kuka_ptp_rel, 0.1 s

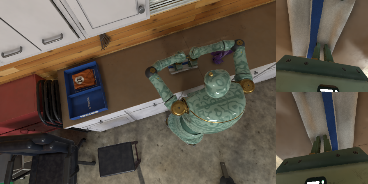R joints 111 22 -102 104 125 -95 21, 467 -57 15, 0 1 -100, 100 -3 0, 11. L joints 114 23 -106 103 126 -92 13, 475 69 15, 1 1 -100, -100 4 -1, 13. Torso joints 252. Base. Camera -65 461 1246, 33 1 -94, -28 -95 -11

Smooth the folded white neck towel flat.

R: PTP_REL {A1 -0.01, A2 0.02, A3 -0.01, A4 0.06, A5 -0.14, A6 0.05, A7 0.04}
R: GRIP(11.3)
L: GRIP(12.2)
